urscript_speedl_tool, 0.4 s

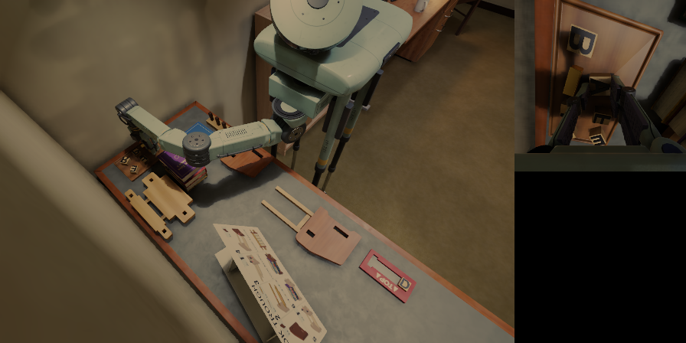R -513 967 741, 0 100 0, 90 0 -43, 33. Base. Camera 1004, -1 85 53, 100 2 0

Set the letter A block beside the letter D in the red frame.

speedl(in_tool([0.000, 0.000, -0.086, 0.00, 0.00, 0.00]), a=5)
rq_move(208)
set_base([0.000, 0.000, 0.000])
